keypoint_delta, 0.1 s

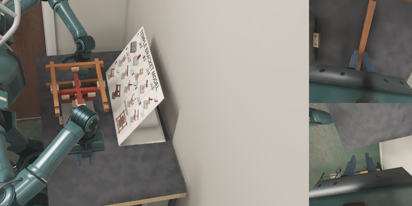R -96 1129 780, 0 100 0, 97 0 23, 28. L -198 1335 1344, -20 98 -5, -23 0 97, 16. Base. Camera 2200, 8 73 68, 99 -11 0

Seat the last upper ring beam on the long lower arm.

L500498500502500493498500507
